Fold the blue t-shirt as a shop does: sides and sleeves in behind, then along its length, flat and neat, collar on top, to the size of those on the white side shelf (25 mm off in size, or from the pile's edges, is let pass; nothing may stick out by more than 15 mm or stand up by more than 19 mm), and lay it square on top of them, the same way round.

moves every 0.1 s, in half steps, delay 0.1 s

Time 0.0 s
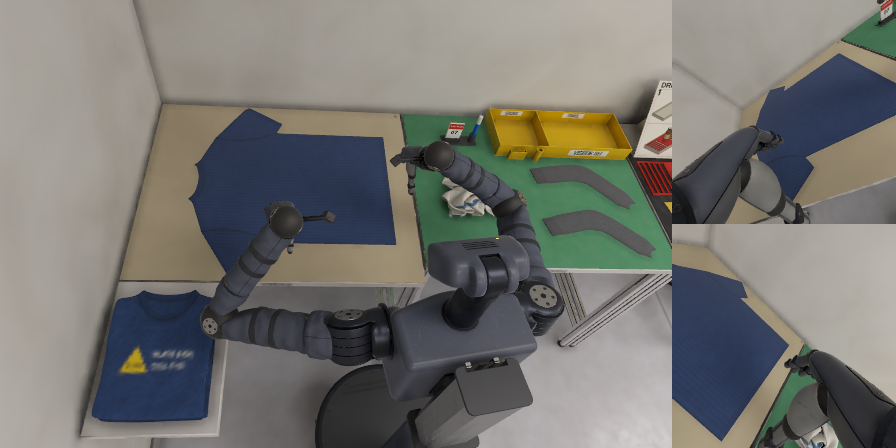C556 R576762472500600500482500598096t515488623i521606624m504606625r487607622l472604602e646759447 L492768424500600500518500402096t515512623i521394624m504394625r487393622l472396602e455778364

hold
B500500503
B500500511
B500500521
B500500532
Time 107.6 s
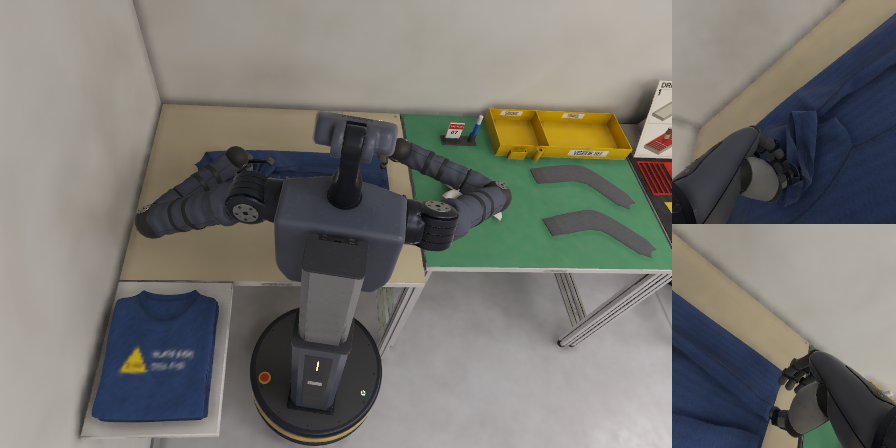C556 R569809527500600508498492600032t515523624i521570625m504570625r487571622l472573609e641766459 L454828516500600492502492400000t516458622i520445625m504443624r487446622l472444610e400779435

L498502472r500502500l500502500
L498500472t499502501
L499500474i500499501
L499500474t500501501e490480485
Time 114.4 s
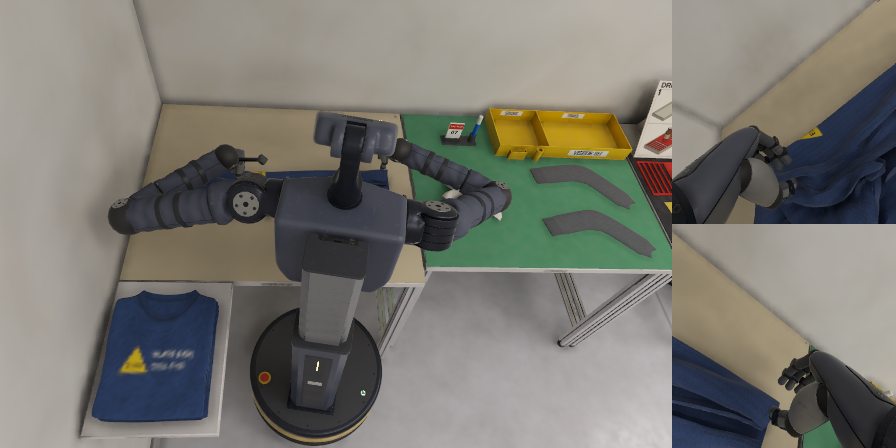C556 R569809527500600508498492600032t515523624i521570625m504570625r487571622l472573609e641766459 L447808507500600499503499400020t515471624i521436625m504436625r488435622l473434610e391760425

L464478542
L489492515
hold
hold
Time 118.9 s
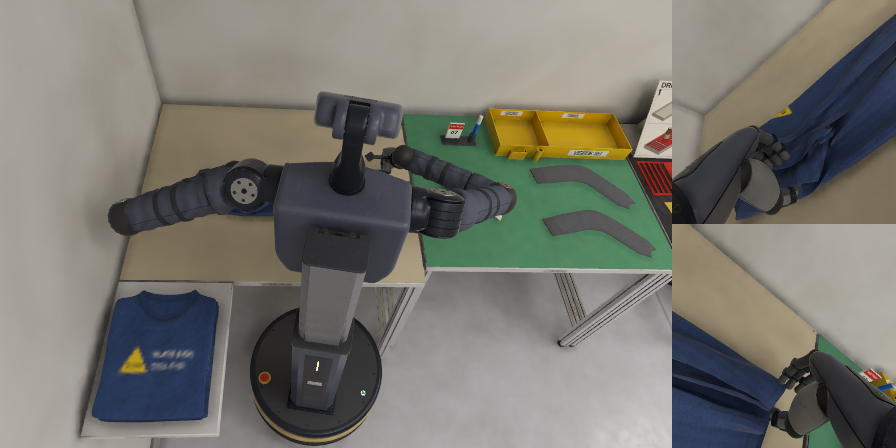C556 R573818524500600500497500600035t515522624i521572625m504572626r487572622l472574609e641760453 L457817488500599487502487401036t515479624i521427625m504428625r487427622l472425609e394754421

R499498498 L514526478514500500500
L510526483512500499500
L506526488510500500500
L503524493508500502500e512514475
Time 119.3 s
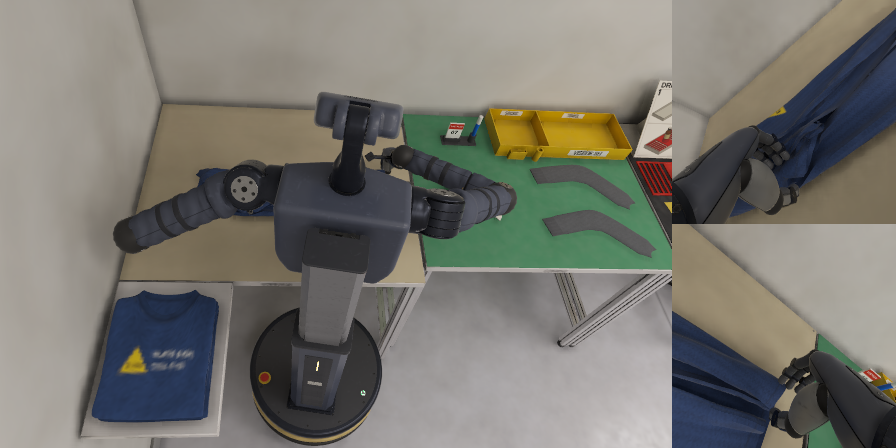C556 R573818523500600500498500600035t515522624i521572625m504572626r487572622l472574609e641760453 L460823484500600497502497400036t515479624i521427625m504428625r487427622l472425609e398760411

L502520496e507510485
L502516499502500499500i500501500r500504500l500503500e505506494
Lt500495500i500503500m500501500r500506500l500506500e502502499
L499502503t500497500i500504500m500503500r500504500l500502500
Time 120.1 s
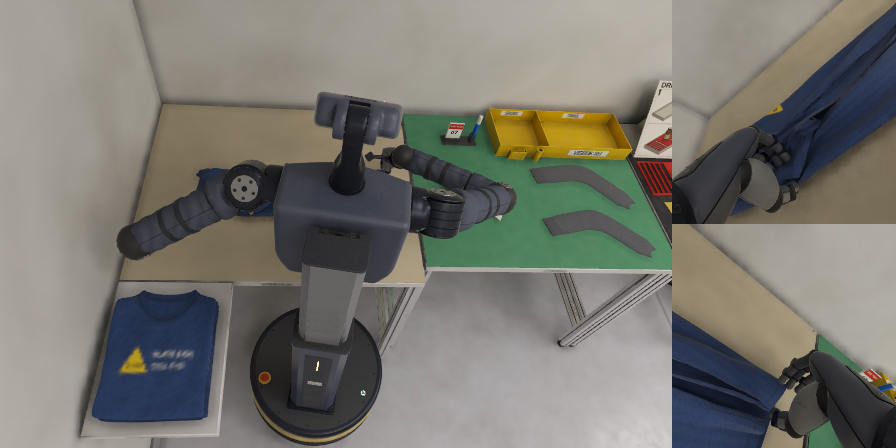C556 R573818523500600500497500600035t515522624i521572625m504572626r487572622l472574609e641760453 L460827485500600500502500400027t515474624i521432625m504430625r488434622l472432609e400762408

L499500503t500498501i500504501m500504501
Lt500497500i500505500m500504500r500505500l500505500
Lt500496500i500506500m500505500
L501500502t500495500i500507500m500505500r500505500l500504500
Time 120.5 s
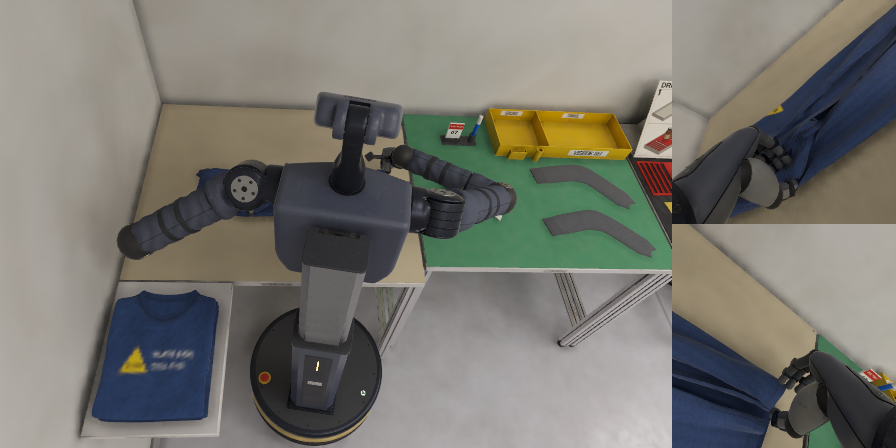C556 R573818523500600500497500600035t515522624i521572625m504572626r487572622l472574609e641760453 L460827485500600500502500400020t515471624i521437626m504435625r487439622l472437610e400763408

L499500503m500505500
L499500503t500496500i500507500m500505500r500506499l500506500
L499500503t500495500i500507499m500505500r500506499l500506500
Lt500495500i500508499m500505500r500506500l501506500
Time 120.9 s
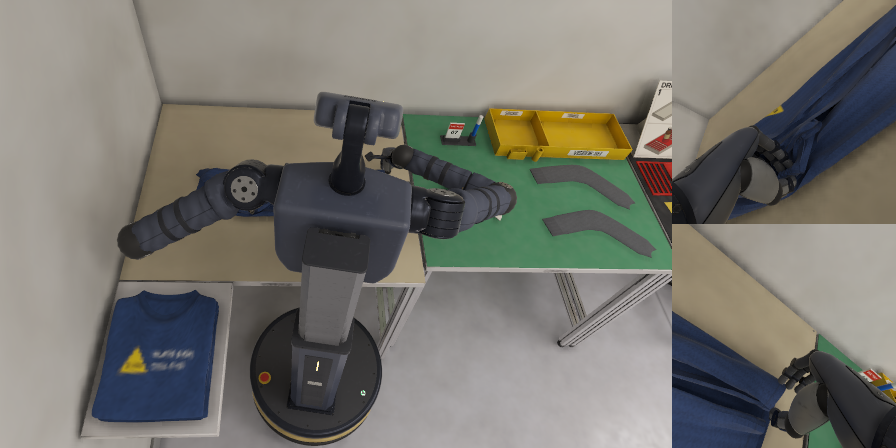C556 R573818523500600500497500600035t515522624i521572625m504572626r487572622l472574609e641760453 L460827486500600500502500400008t515466624i521444626m504442626r487445622l472442610e400763409

Lt500495500i500507499m500505500r500505500l501506500
Lt500494500i500506499m500506500r500505500l500506500
Lt500493499m500506499r500504500
Lt500492499m500506499
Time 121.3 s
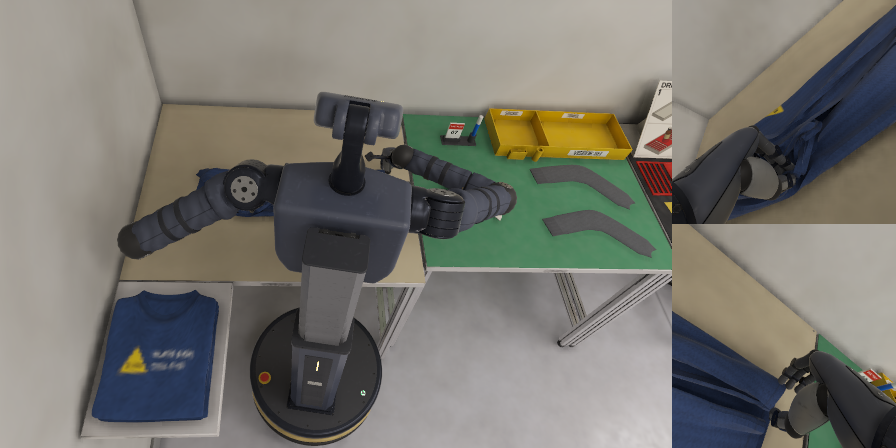C556 R573818523500600500497500600035t515522624i521572625m504572626r487572622l472574609e641760453 L460827486500600500502500400001t515464626i521449626m504447626r487451622l472450610e400763409

Lt500491497i499505498m500502498
Lt501485495i499509497m500504498
Lt502479492i498513495m500505497
Lt502478492m500506497
Li499513495
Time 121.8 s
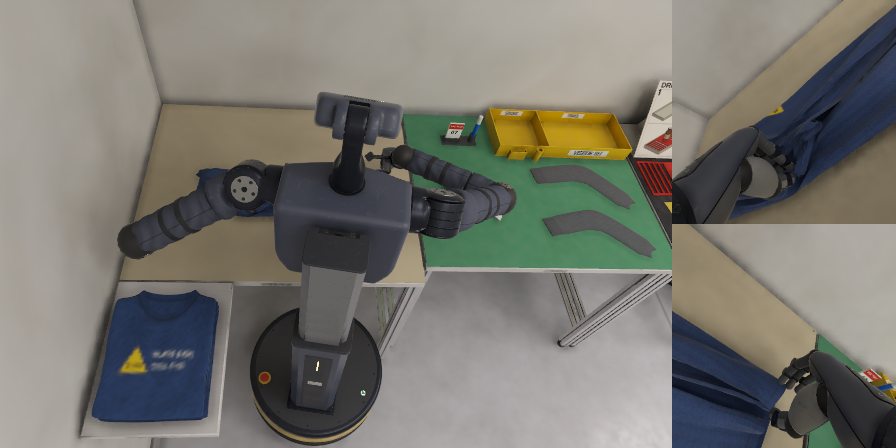C556 R573818523500600500497500600035t515522624i521572625m504572626r487572622l472574609e641760453 L460827486500600500502500400000t515462625i521448626m504449626r487453622l472451610e400763409

hold
hold
L501494502
L499488503t502478492i497513495
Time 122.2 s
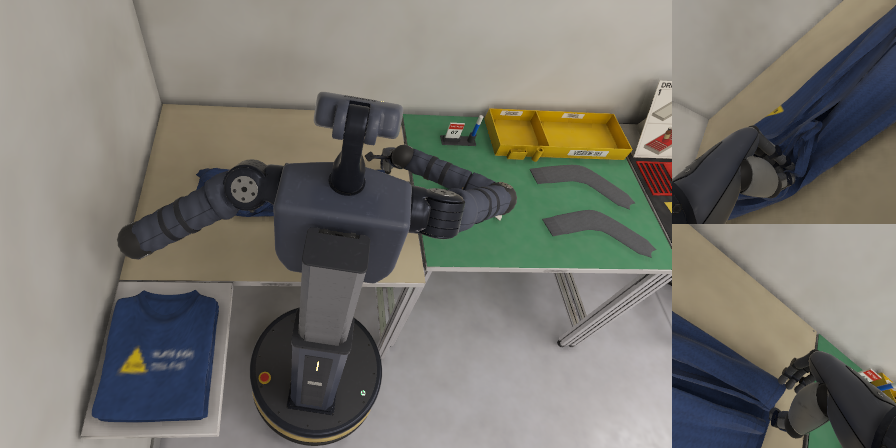C556 R573818523500600500497500600035t515522624i521572625m504572626r487572622l472574609e641760453 L460827486500600500502500400000t515462625i523449626m503449625r487453622l472451610e400763409

L499482506
L498478508
L497474514498498501500
L497474517496498501500
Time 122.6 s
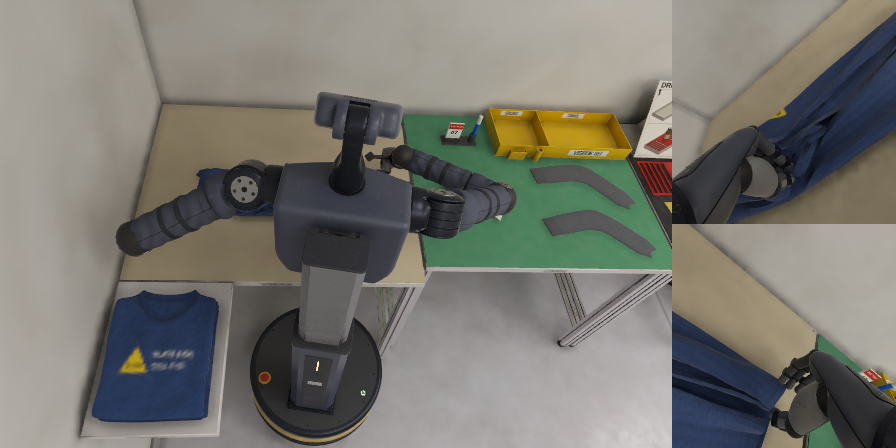C556 R573818523500600500497500600035t515522624i521572625m504572626r487572622l472574609e641760453 L460824487500600500502500400000t514462625i521448626m503449625r487453622l472451610e398762411

L495474521496500501500
L494472523496502501500
L495472525
L497476524
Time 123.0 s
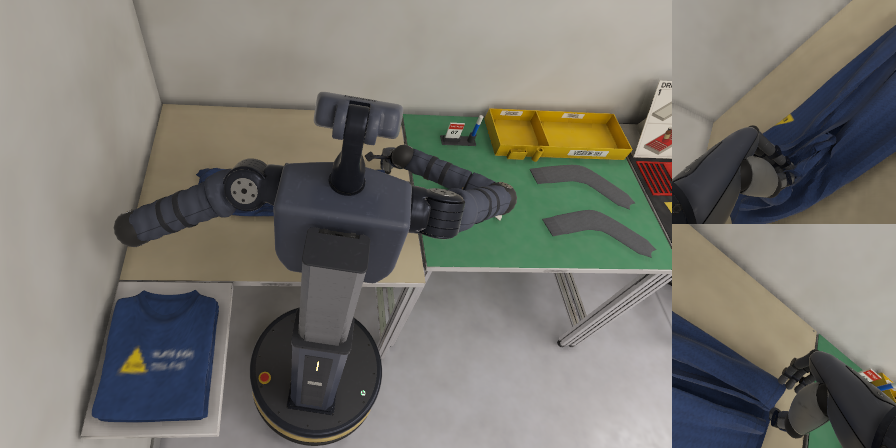C556 R573818523500600500497500600035t515522624i521572625m504572626r487572622l472574609e641760453 L459818491500600497503497400000t514462625i521448626m503449625r487453622l472451610e396760417

L499484516
hold
hold
R500500500
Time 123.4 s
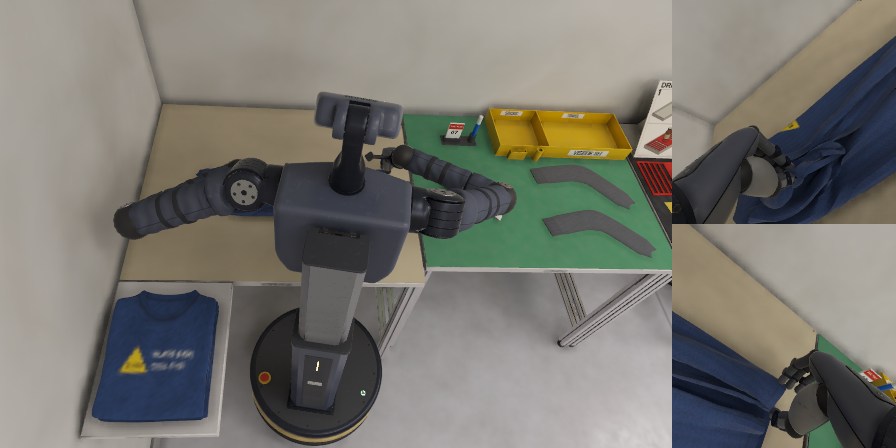C556 R573818523500600500497500600035t515522624i521572625m504572626r487572622l472574609e641760453 L458814495500600497502497400000t514462625i521448626m503449625r487453622l472451610e396759421

hold
L499498503
R500498500 L498488508
L497480517503498501500
R501496502 L496474522
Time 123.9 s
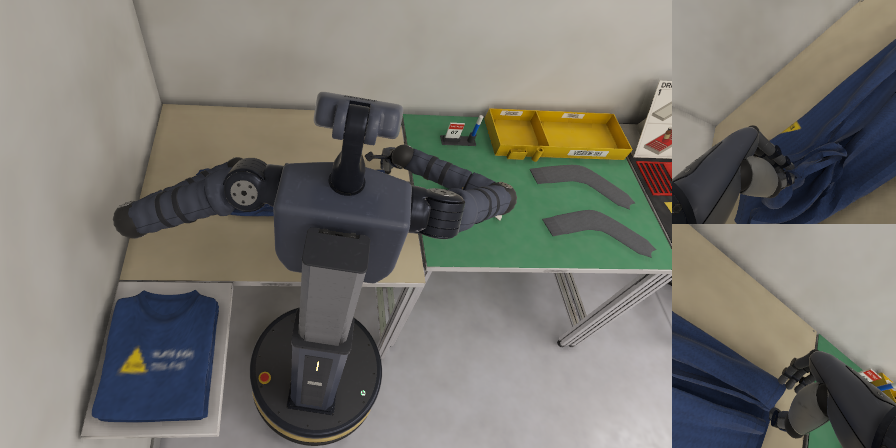C556 R573818524500600500497500600035t515522624i521572625m504572626r487572622l472574609e641760453 L458812496500600497503497400000t514462625i521448626m503449625r487453622l472451610e395758421

L495472525502500499500e492484523
R501496502 L495470528504502499500
R500496500 L494468531
R502496499 L496468532503500501500
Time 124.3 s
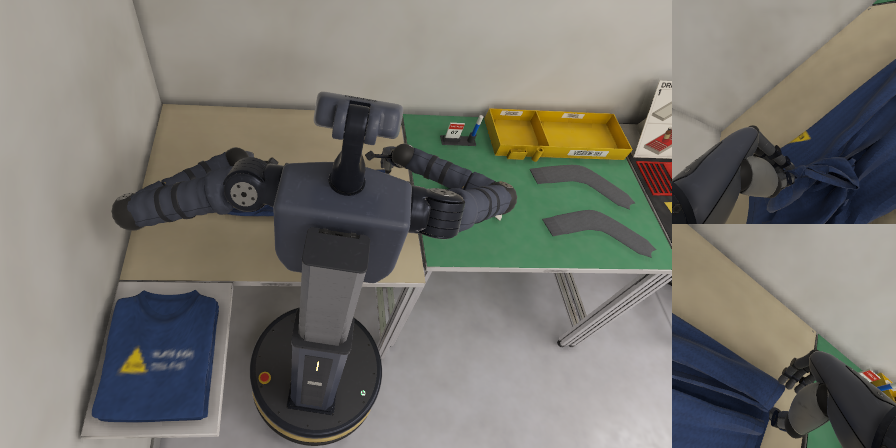C556 R573817524500600500498500600035t515522624i521572625m504572626r487572622l472574609e641760454 L457806502500600500503500400000t514462625i521448626m503449625r487453622l472451610e394756426

R502496499e502490506 L495466535504500499500
R501494502e502490506 L493466536504500499500
L493468539504500499500
R500496500 L492468542504500499500
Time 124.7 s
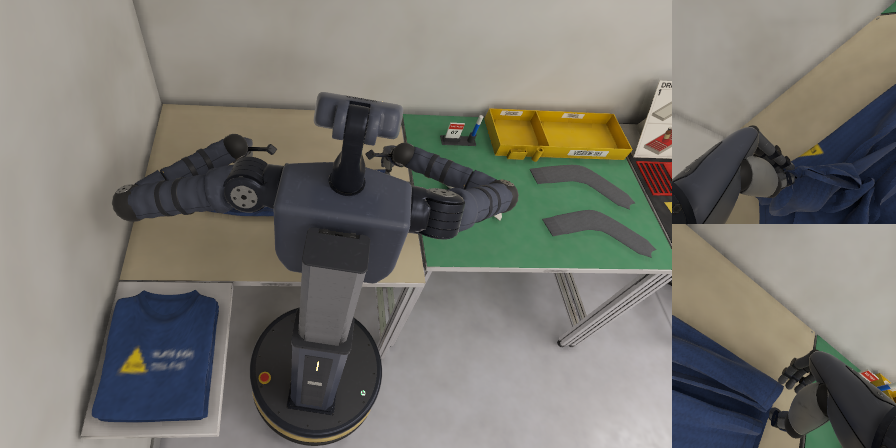C556 R574816524500600500497500600035t515522624i521572625m504572626r487572622l472574609e642758454 L456799510500600502503502400000t514462625i521448626m503449625r487453622l472451610e394754431

R500496500 L492468545506500501500
R500494500 L494468548506500501500
R501494502 L494468551507500500500
R501494502 L495466552507500500500
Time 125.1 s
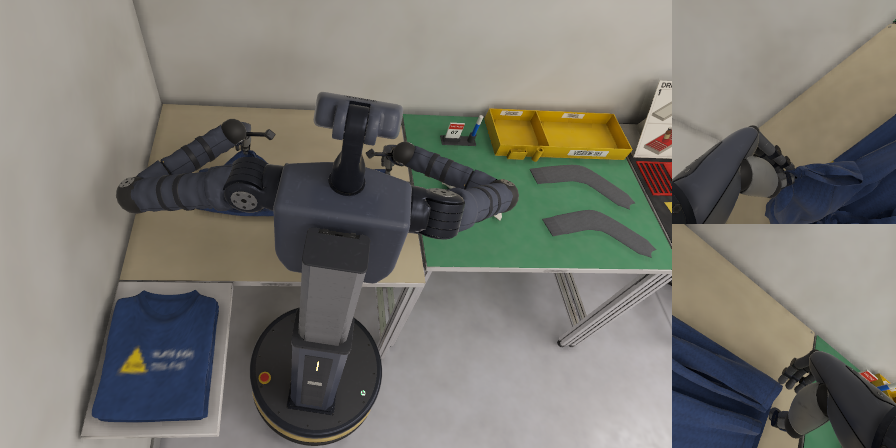C556 R574815524500600500497500600035t515522624i521572625m504572626r487572622l472574609e642758454 L454792520500600506503506400000t514462625i521448626m503449625r487453622l472451610e394754438

R503496501499500498500 L496466554507500500500
R502494499 L494468555507500500500
R500494500 L495470557507500500500
R501494502 L495476557509500499500
